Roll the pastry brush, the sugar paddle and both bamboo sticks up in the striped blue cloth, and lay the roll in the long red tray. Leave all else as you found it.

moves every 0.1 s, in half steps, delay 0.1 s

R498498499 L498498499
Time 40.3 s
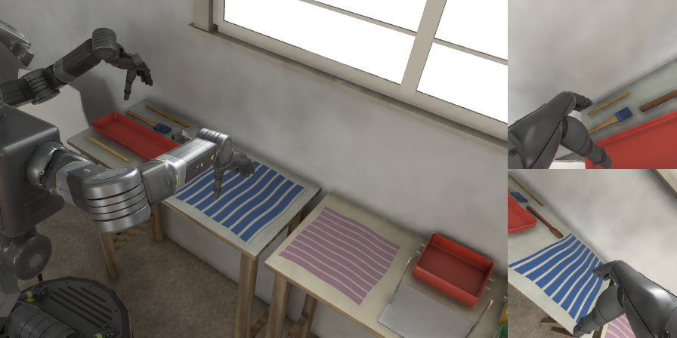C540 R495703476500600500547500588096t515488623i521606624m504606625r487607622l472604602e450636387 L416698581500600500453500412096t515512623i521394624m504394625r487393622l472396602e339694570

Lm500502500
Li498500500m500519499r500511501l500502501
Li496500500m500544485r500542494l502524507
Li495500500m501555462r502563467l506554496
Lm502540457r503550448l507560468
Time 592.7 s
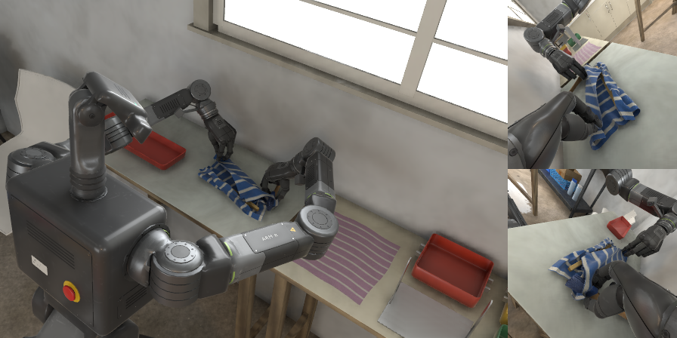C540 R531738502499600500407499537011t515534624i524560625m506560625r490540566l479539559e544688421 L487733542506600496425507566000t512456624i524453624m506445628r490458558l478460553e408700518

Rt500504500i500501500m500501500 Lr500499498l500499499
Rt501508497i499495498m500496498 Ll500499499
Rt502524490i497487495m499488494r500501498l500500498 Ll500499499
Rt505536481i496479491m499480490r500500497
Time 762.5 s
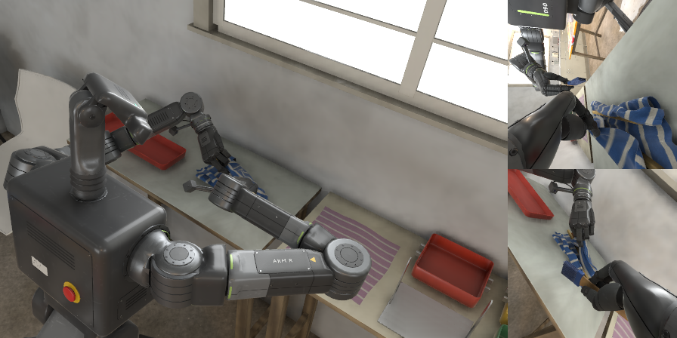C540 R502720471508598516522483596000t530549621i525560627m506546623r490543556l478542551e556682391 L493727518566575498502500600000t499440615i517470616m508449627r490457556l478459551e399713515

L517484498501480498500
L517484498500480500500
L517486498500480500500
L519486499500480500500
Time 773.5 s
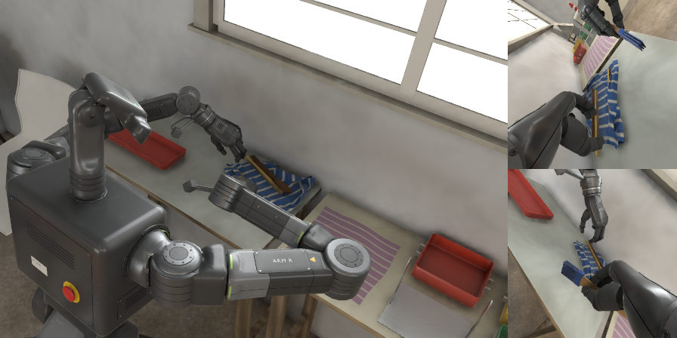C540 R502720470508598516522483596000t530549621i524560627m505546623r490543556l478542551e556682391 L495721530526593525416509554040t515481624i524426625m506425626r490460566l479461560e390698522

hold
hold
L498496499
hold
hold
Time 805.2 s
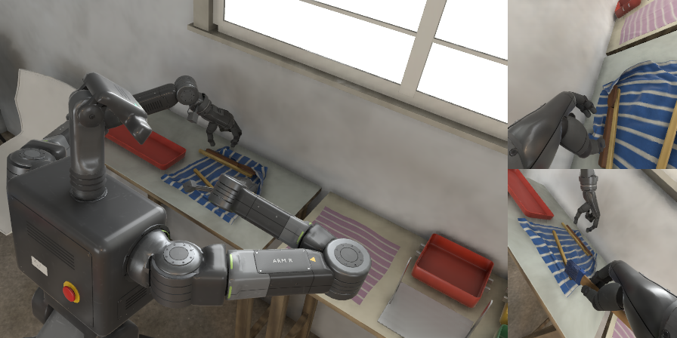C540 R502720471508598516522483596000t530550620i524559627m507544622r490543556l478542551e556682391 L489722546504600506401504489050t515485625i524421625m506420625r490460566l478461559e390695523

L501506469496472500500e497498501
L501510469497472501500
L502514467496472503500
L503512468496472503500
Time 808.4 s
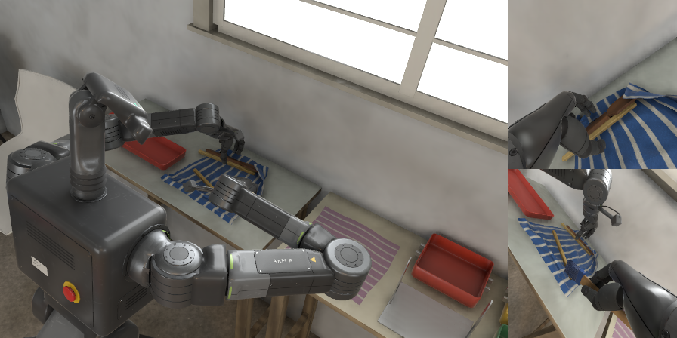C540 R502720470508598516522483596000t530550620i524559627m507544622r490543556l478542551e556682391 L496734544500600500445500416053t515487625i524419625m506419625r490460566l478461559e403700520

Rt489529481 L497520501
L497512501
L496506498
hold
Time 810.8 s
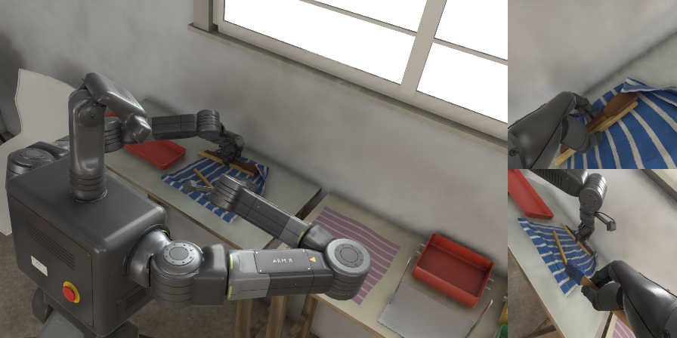C540 R502720470508598516522483596000t530550620i524559627m507544622r490543556l478542551e556681391 L496739544500600500446500416024t515473624i524433625m506434625r490460562l479461556e403701519

Lr500499497l500500498
Ll500500498
Lr500499498l500499498
Lr500499498
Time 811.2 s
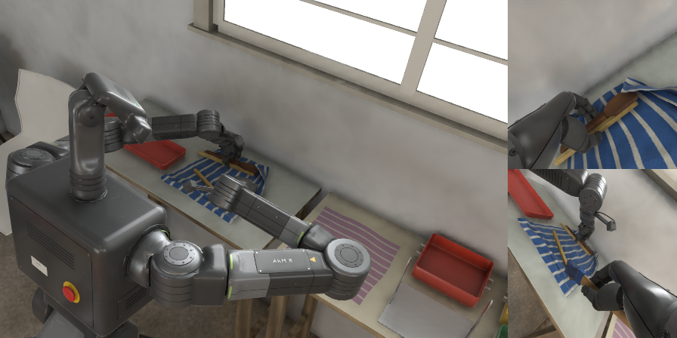C540 R502720470508598516522483596000t530550620i524559627m507544622r490543556l478542551e556681391 L496739544500600500446500416024t515472624i524433625m506434625r490459558l479460552e403701519

Ll500499499
Lr500499499l500499499
Lr500499499
Lr500499499
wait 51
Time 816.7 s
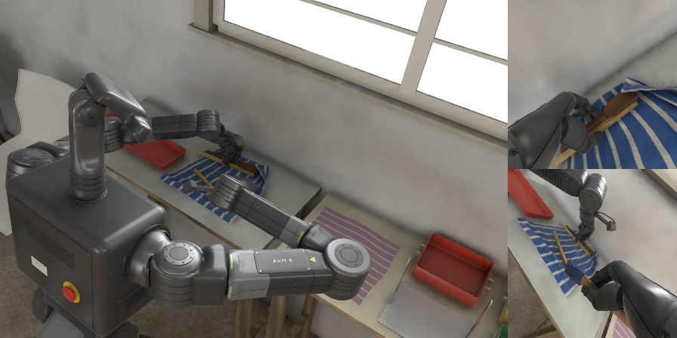C540 R502720470508598516522483596000t530550620i524559627m507544622r490543556l478542551e556681391 L496739544500600500446500416024t515472624i524433625m506434625r490458556l478458551e403701519

hold
hold
hold
Rt488530481
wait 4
L498494499
L498490499
L496486498
L495484497
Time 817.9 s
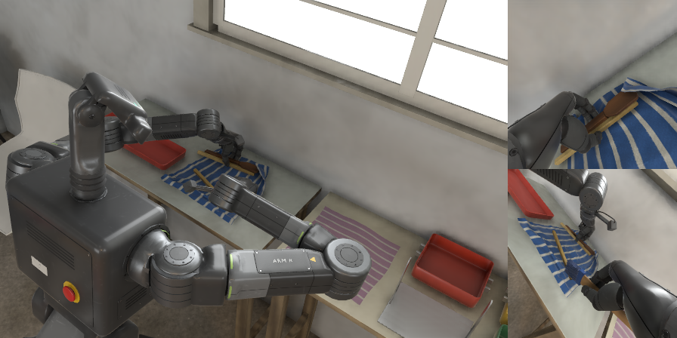C540 R502720471508598516522483596000t530550620i524559627m507544622r490543556l478542551e556681391 L496738544500600500446500416024t515472624i524433625m506434625r490458556l478458551e403701519

L492484494
L490488490
L489490487
L488494485
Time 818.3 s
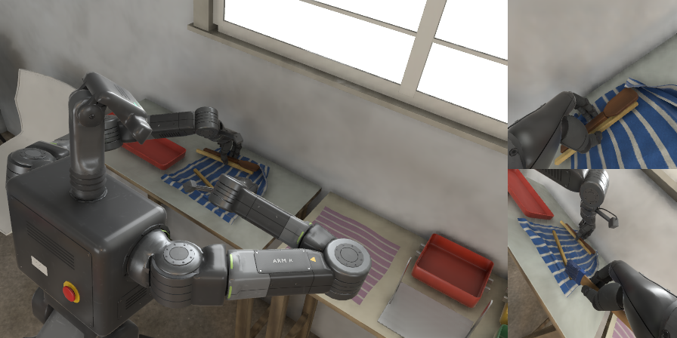C540 R502720470508598516522483596000t530550620i524559627m507544622r490543556l478542551e556681391 L494736543500600500446500416024t515472624i524433625m506434625r490458556l478458551e402700520

L486496484
L487498482
L487496482
L490496481
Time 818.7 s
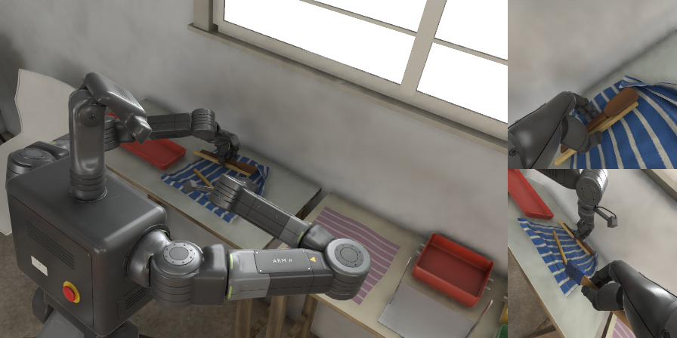C540 R502720470508598516522483596000t530550620i524559627m507544622r490543556l478542551e556681391 L492735539500600500446500416024t515472624i524433625m506434625r490458556l478458551e400701520

L492496480
L495496479500502500500
L496496478500504500500
L496498478500506500500
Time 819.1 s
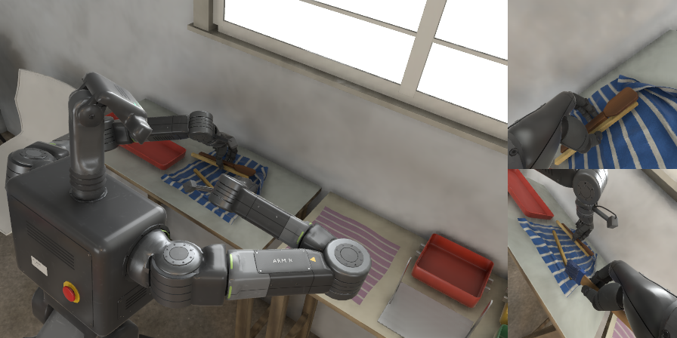C540 R502720470508598516522483596000t530550620i524559627m507544622r490543556l478542551e556681391 L491735536500600500445500416024t515472624i524433625m506434625r490458556l478458551e399701520

L498498478500506500500
L500498479500506500500
L501498478500506500500
L501498478500506500500
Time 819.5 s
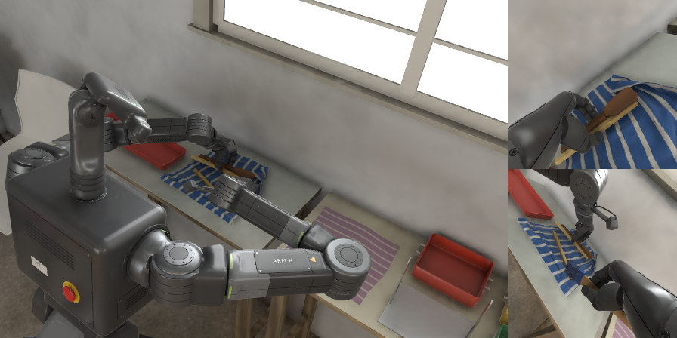C540 R502720470508598516522483596000t530550620i524559627m507544622r490543556l478542551e556681391 L491735532501600500442500419024t515472624i524433625m506434625r490458556l478458551e399702520

L500498479500504500500
L499498477500504500500
L499500477500506500500
L499498477500506500500
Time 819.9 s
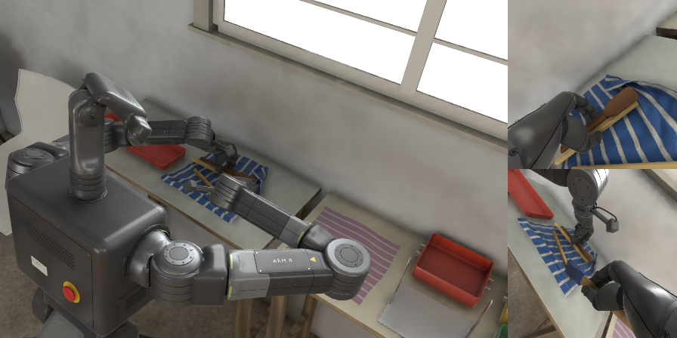C540 R502720470508598516522483596000t530550620i524559627m507544622r490543556l478542551e556681391 L492735527500600500439500420024t515472624i524433625m506434625r490458556l478458551e399703520

L500496479500506500500e501494503
L499496481500504500500
L499498484500504500500
L500502487
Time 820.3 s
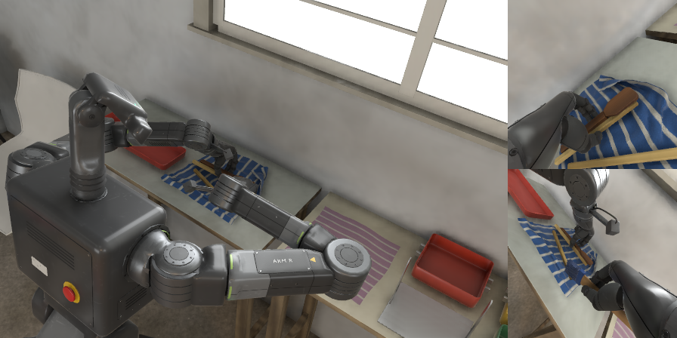C540 R502720470508598516522483596000t530550620i524559627m507544622r490543556l478542551e556682391 L492735523500600500437500423024t515472624i524433625m506434625r490458556l478458551e399702520

L501504489
L499506493
L500504496
hold
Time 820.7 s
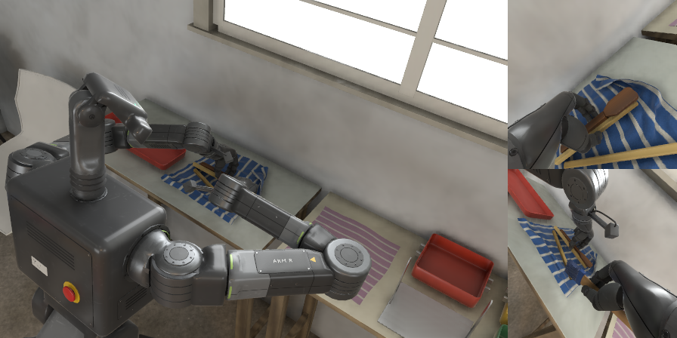C540 R502720470508598516522483596000t530550620i524559627m507544622r490543556l478542551e556682391 L492736522500600500436500423024t515472624i524433625m506434625r490458556l478458551e399703519

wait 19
Rt488530480
hold
hold
hold
hold
hold
hold
hold
hold
L498500499
L498502499
L498504499
L498504499
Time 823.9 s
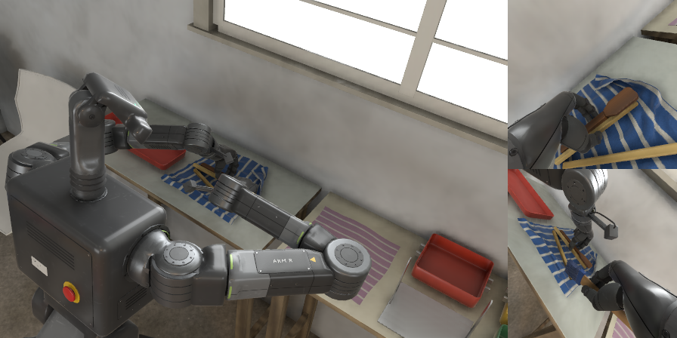C540 R502720470508598516522483596000t530550620i524559627m507544622r490543556l478542551e556682391 L492737522500600500436500423024t515472624i524433625m506434625r490458556l478458551e399703519

L498504499
hold
hold
hold
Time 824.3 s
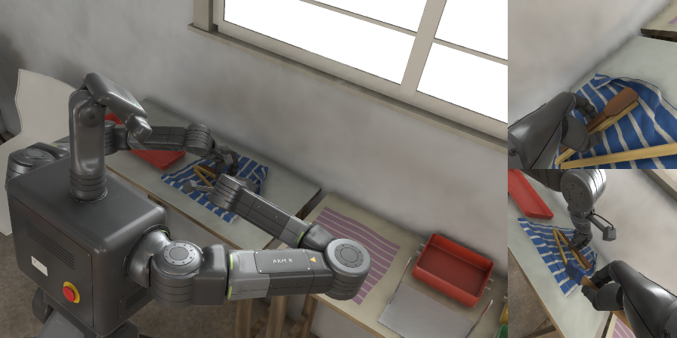C540 R502720470508598516522483596000t530550620i524559627m507544622r490543556l478542551e556682391 L492738522500600500436500423024t515472624i524433625m506434625r490458556l478458551e399704519

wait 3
Lt500496499i500502499m500502499
Lt499500500i500501500m500501500
Lt500501500i500499500m500499500
Lt500501500i500498500m500498500
Lt500502500i500497500m500497500
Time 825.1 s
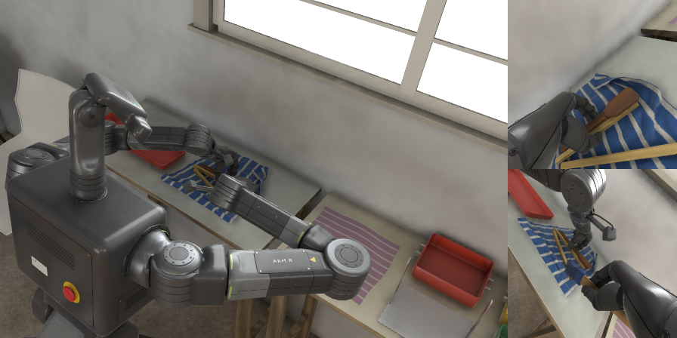C540 R502720470508598516522483596000t530550620i524559627m507544622r490543556l478542551e556682391 L492738522500600500436500423027t515474624i524432625m506433625r490458556l478458551e399704519

Lt500503500i500497500m500497500
Lt500505500i500495500m500494500r500500503l500501503
Lt500505500r500501504
Lr500503504l501502506
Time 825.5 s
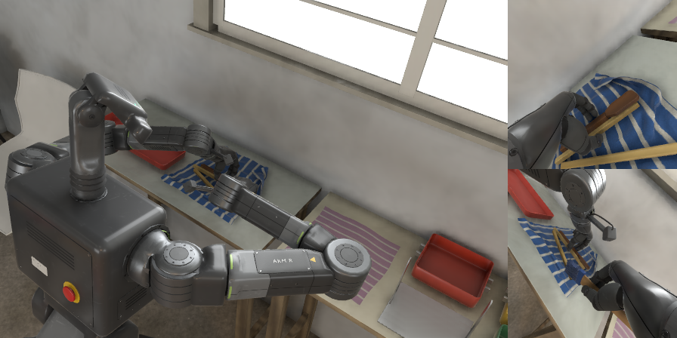C540 R502720470508598516522483596000t530550620i524559627m507544622r490543556l478542551e556682391 L492738522500600500436500423036t515478624i524427625m507428625r490458558l478459552e399704519

Lr500501505
Lr500501505l500500503
Lr500500504l500500502
Ll500500502
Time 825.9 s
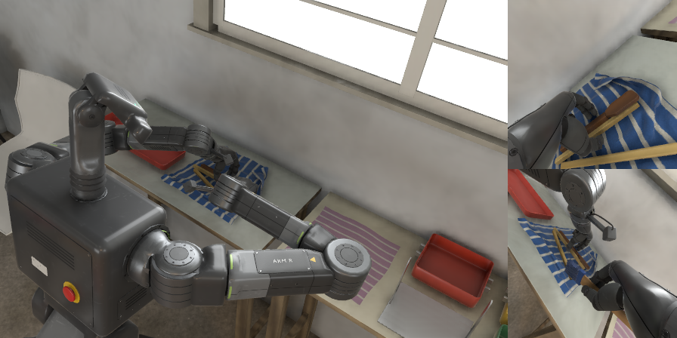C540 R502720470508598516522483596000t530550620i524559627m507544622r490543556l478542551e556682391 L492738522500600500436500423040t515480624i524426625m507426625r490460564l478460557e399704519

Lr500500502
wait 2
L498482499
L496466498
L498452499
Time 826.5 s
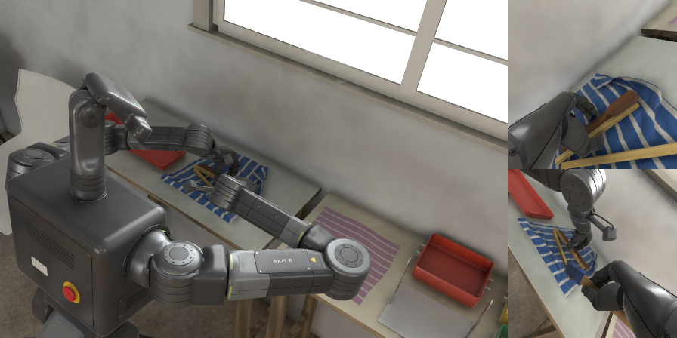C540 R502720470508598516522483596000t530550620i524559627m507544622r490543556l478542551e556682391 L492737522500600500436500423040t515480624i524426625m507426625r490460566l479461559e399704519

L497456501
L497470501
hold
hold
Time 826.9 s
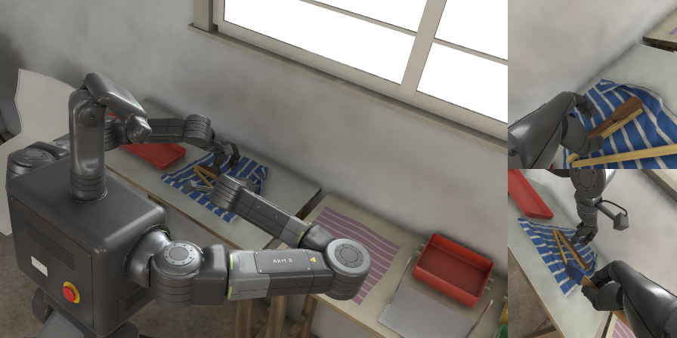C540 R502720470508598516522483596000t530550620i524559627m507544622r490543556l478542551e556682391 L492730522500600500436500423040t515480624i524426625m507426625r490460566l479461559e400700520

hold
L495496502500502500500t500495500i500505500m500505500
L494496503500506500500
L488494505501510498500m500505500
L483496507499514497500t500496500i500505500m500505500
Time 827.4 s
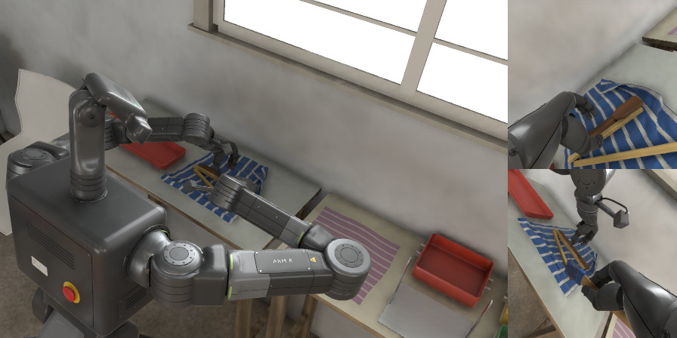C540 R502720470508598516522483596000t530550620i524559627m507544622r490543556l478542551e556682391 L491729522500600500435500424033t515477624i524430625m507429625r490460566l479461559e400700520

L479494509499520497500t500496500m500505500
L477494513499524497500t500496500i500505500m500505500
L476494515499526497500t500496500i500505500m500505500
L474494515499528497500t500496500i500505500m500505500
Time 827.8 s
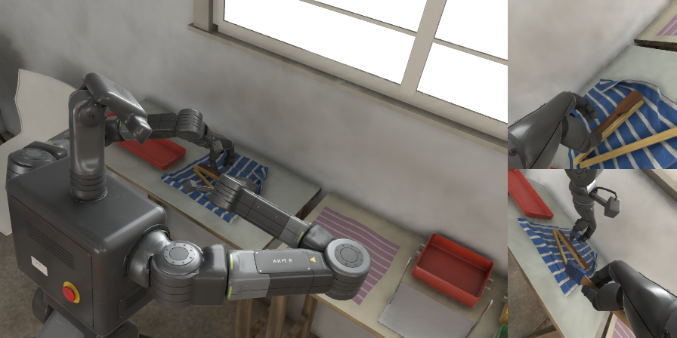C540 R502720470508598516522483596000t530550620i524559627m507544622r490543556l478542551e556682391 L488729524502600500426501433023t515473624i524435625m507435625r490460566l479461559e393700521

L472492515499530497500t500496500i500505500m500505500
L472492515499530497500t500496500i500505500m500505500e454488505
L474494515499528497500t500496500i500505500m500505500
L475492516499528497500t500496500i500505500m500505500
